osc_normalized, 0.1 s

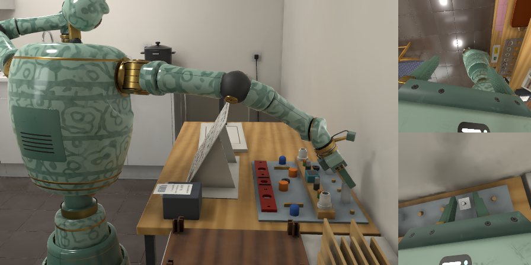R 235 -879 83, 17 -56 -81, -95 -30 0, 37. L 394 295 369, 0 0 -100, 0 -100 0, 110. Base. Camera -1058 -908 609, 88 37 -28, 38 -92 -2

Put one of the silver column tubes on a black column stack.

[0.001, 0.000, -0.055, 0.000, 0.000, 0.000, 0.32, 0.000, 0.000, 0.000, 0.000, 0.000, 0.000, -1.00, 0.000, 0.000, 0.000]
